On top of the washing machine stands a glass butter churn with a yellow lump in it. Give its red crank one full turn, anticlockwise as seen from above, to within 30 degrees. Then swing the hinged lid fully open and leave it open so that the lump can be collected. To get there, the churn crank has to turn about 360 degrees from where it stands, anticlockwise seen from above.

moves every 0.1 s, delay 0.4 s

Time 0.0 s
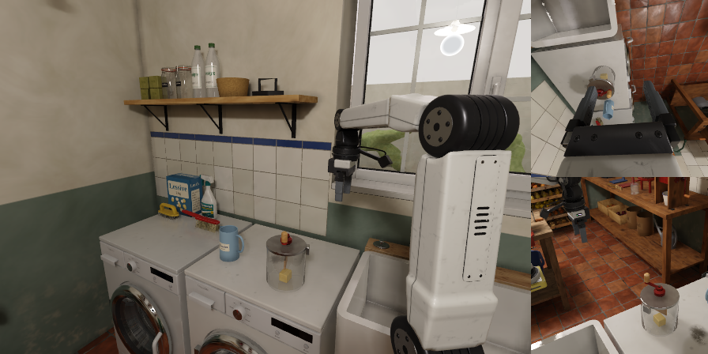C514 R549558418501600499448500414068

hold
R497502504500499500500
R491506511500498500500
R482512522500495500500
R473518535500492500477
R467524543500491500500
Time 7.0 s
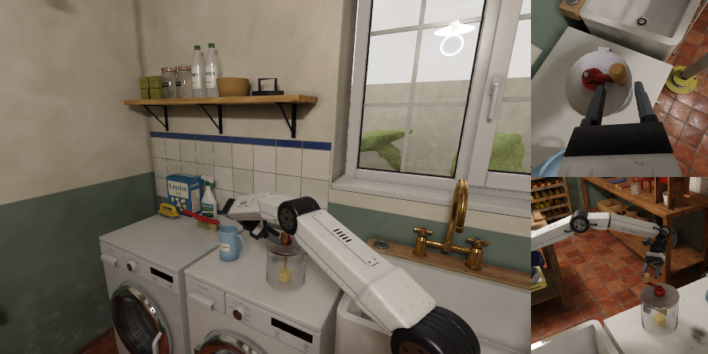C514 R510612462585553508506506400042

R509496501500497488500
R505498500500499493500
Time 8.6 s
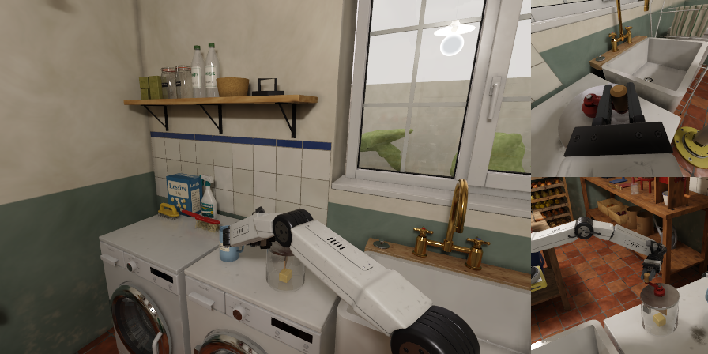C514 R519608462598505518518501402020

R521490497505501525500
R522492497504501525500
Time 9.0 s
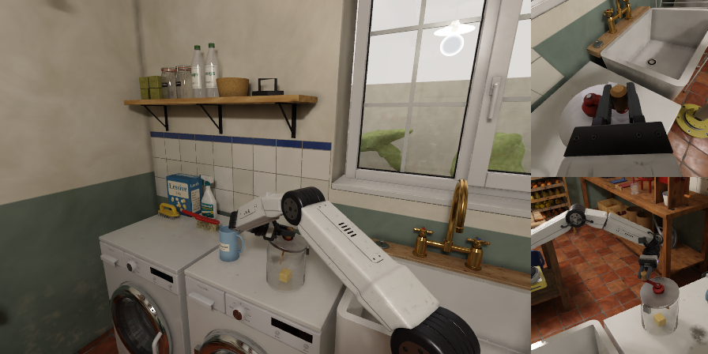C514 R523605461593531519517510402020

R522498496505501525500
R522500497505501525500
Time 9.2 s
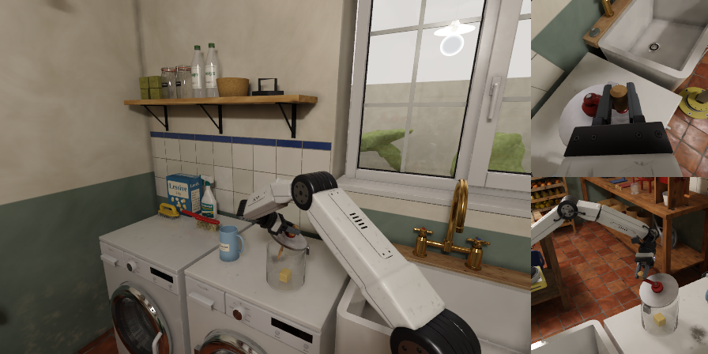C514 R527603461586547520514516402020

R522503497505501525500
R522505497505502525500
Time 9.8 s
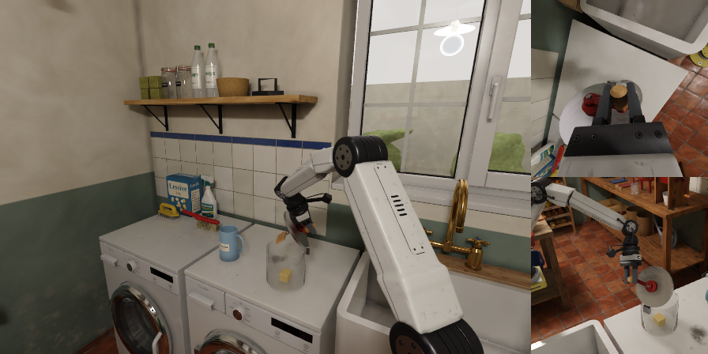C514 R539602458548584527502530405020

R515514499504502523500
R513513499503502521500
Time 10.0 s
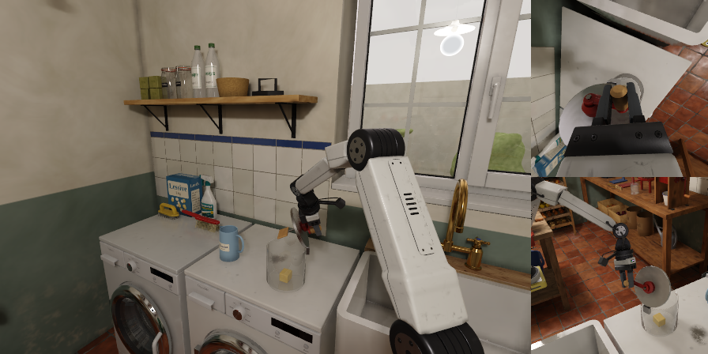C514 R543603458532590529496532405021

R511512500503502518500
R508509500502502513500
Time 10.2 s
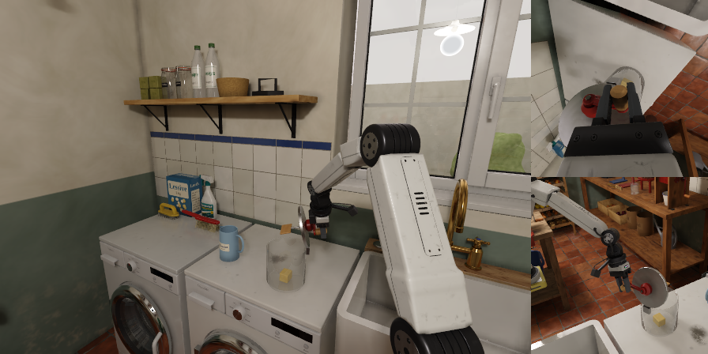C514 R547605457514594532490533406021

R506506500502502509500
hold
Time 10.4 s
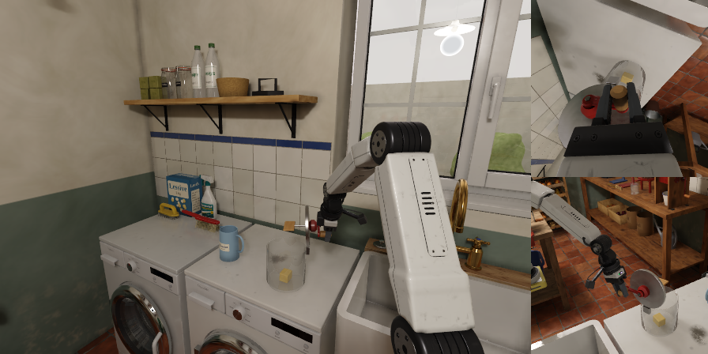C514 R550608457499594534484534407021

hold
hold
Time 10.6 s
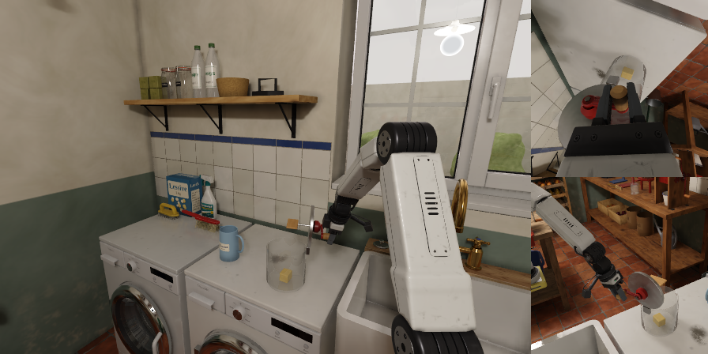C514 R552610456488592536480533408021

R501500501500502500521
hold
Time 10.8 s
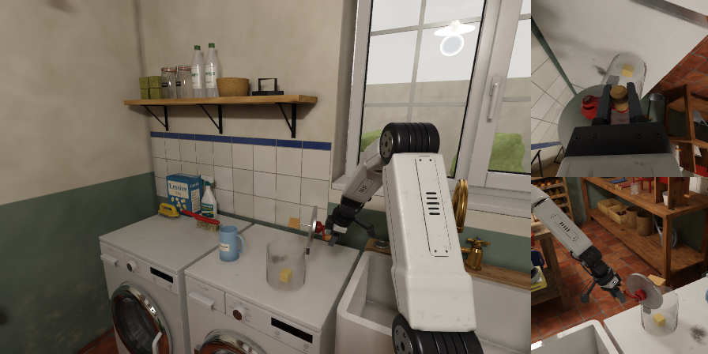C514 R553611456482591537478533408021

hold
hold
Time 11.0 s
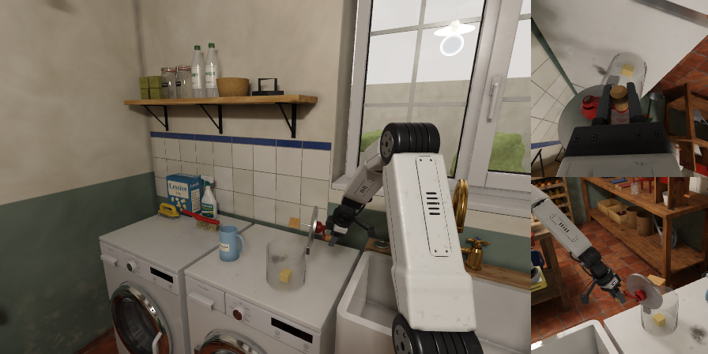C514 R553611456482591537478533408021

R500499500500500500516
R499496499
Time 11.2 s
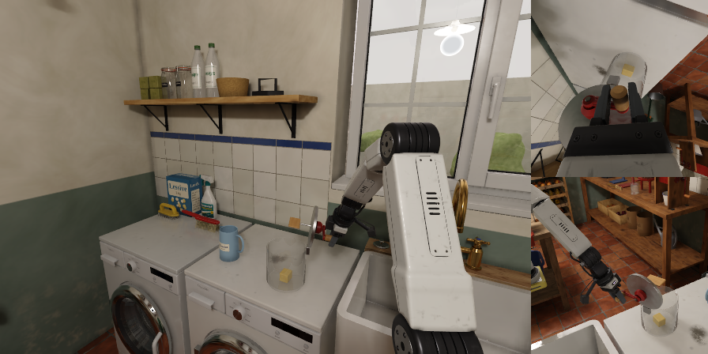C514 R553611456483591537477533408035

R498491498500500500510
R497482495
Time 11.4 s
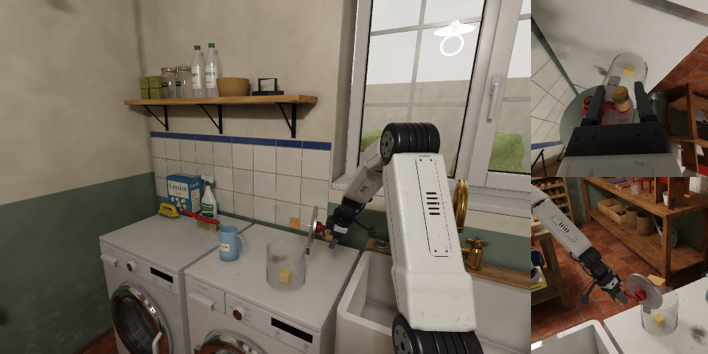C514 R553611456483591537477533409042

R495470492
R492453488
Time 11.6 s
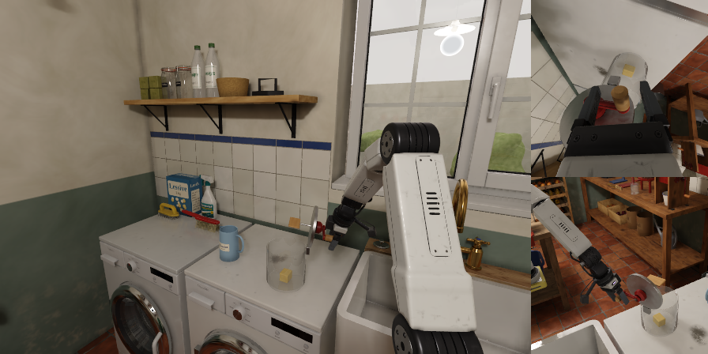C514 R553610456483591537477533409058

R491442485
R491443486
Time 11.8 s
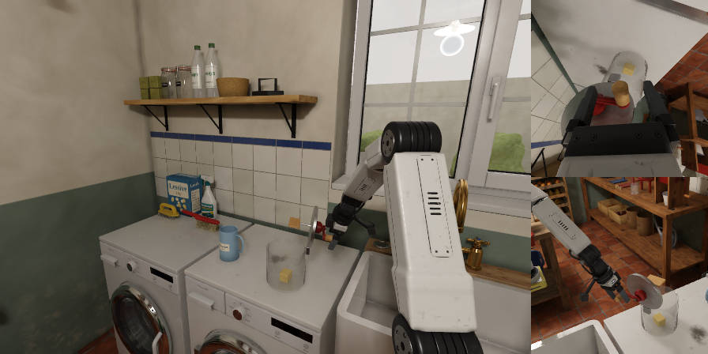C514 R553608456483591537477533409067

R492454489
R496475494
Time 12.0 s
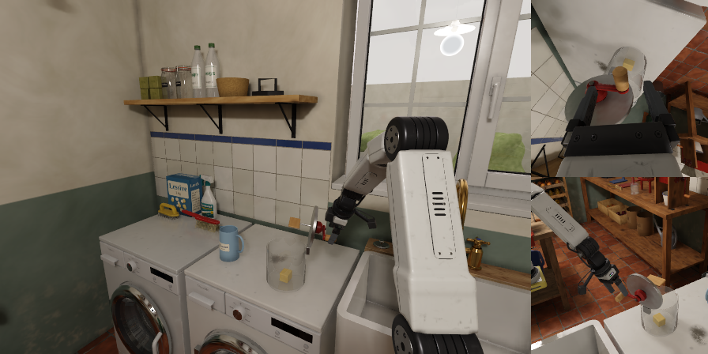C514 R551600454483591537477533409067

hold
R500500500
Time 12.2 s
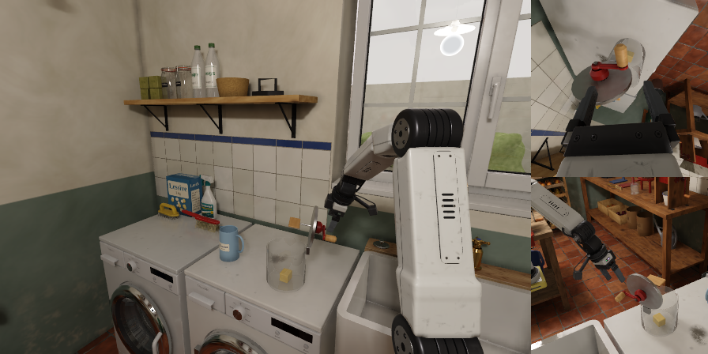C514 R549588450483591538477533409067

hold
hold
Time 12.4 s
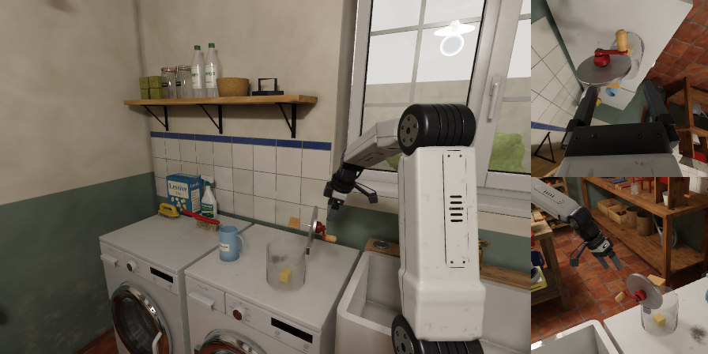C514 R548579448483591538477533409067

hold
hold
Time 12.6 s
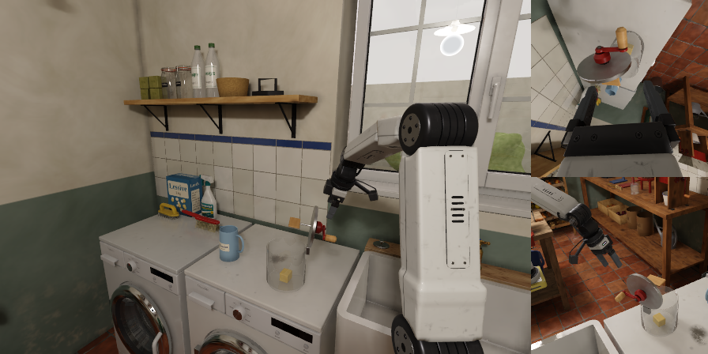C514 R548578448483591538477533409067

hold
hold
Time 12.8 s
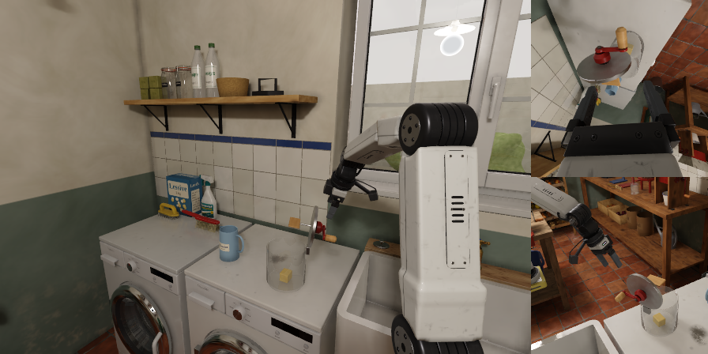C514 R548578448483591537477533409067

hold
hold
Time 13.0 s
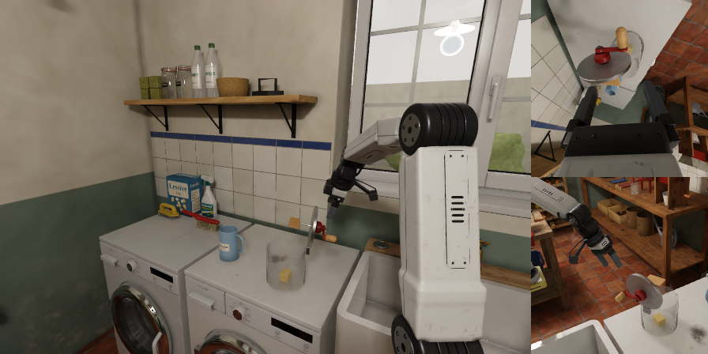C514 R548578448483591537477533409067

hold
hold
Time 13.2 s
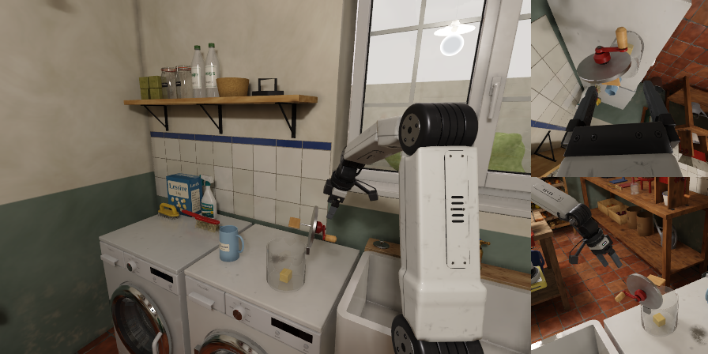C514 R548578448483591537477533409067

hold
hold
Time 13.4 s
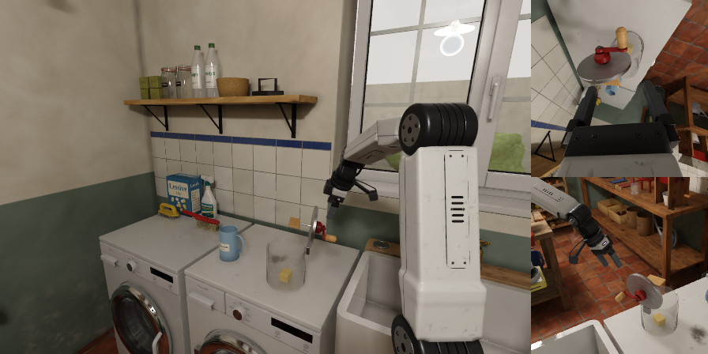C514 R548578448483591537477533409067

hold
hold
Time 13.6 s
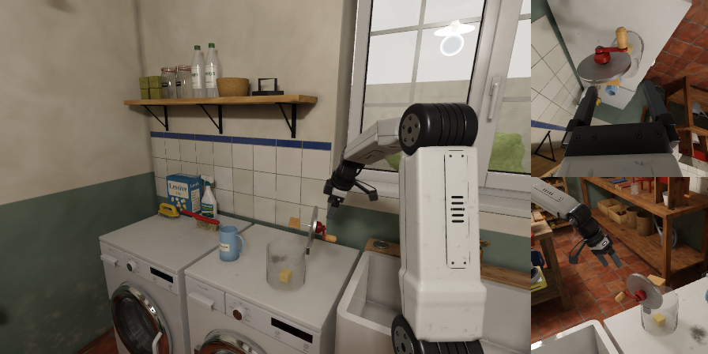C514 R548578448483591537477533409067

hold
hold
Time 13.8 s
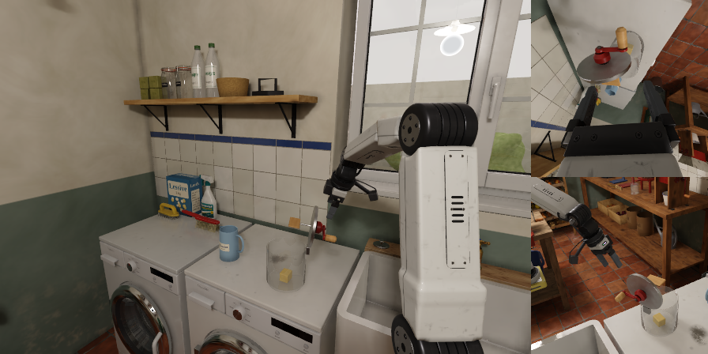C514 R548578448483591537477533409067

hold
hold
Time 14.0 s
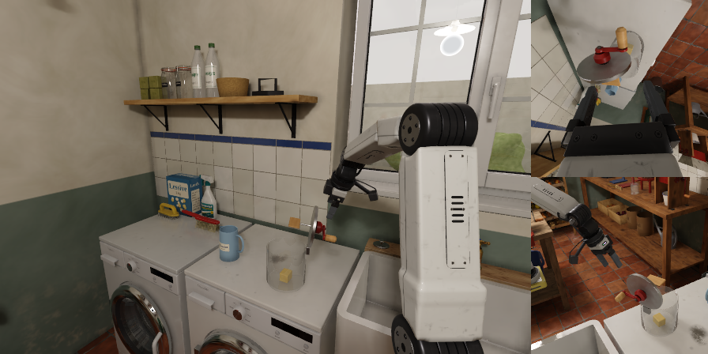C514 R548578448483591537477533409067

done
